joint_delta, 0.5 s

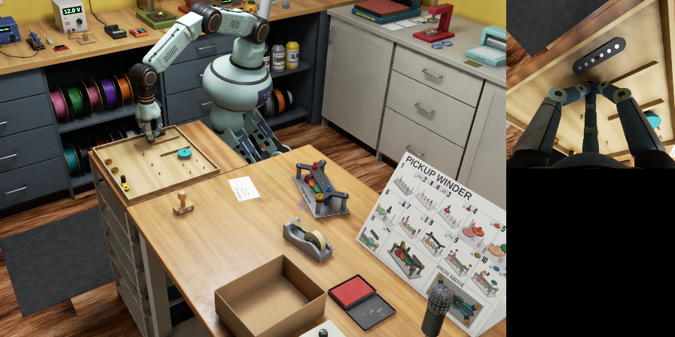R joints 96 64 55 11 63 -103, -107 -668 836, 0 0 -100, 100 2 0, 0, tips 0 -7 147, 6 3 147, -5 3 147. Torso joints 233. Base. Camera 1032 -1952 1824, -39 73 -56, 88 48 1

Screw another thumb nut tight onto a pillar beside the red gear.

R501507493500501499500t500509495i488494492m513492491 B500500500
